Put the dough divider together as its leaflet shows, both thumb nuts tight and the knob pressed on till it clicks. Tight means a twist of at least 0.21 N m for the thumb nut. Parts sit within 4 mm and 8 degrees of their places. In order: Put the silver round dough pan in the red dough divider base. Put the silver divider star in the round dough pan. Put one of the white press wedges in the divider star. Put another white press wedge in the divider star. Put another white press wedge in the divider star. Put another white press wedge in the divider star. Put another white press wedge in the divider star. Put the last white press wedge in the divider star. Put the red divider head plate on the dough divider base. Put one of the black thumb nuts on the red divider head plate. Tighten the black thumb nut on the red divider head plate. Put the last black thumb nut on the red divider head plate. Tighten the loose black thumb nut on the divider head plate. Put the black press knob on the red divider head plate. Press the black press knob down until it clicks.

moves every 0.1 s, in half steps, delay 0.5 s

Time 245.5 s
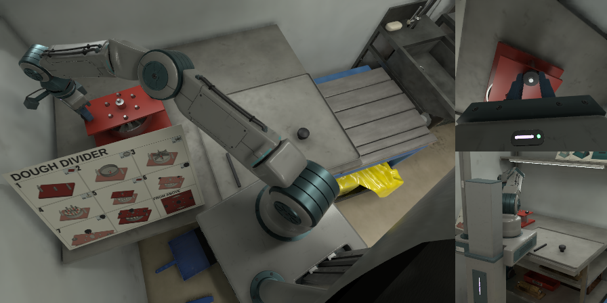C564 R387678367500600500434500575029e469602343

R500500500500608500500
R500500500500610500500
R498500499500610500500
R500500500500608500500
R500500500500608500500
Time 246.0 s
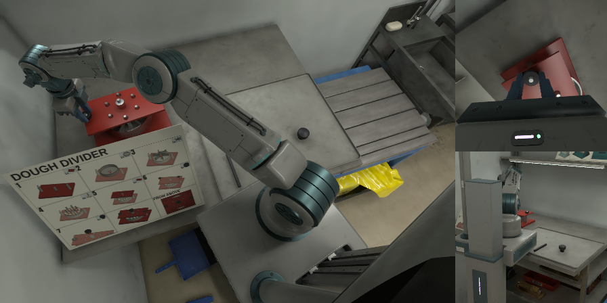C564 R387678366500600500523500597029e468600341

R500500500500608500500
R500500500500610500500
R500500500500610500500
R501500498500608500500e496494492
R501500498500608500500
